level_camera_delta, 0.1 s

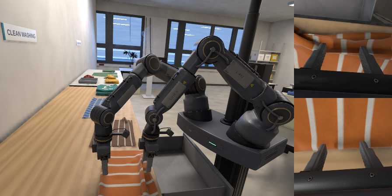R -138 465 571, 5 100 1, 21 0 -98, 61. L 31 466 601, -5 100 -1, 21 0 -98, 62. Base. Camera 1318, 2 28 96, 100 -7 0

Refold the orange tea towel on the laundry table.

R499503499 L499503500 B500500500
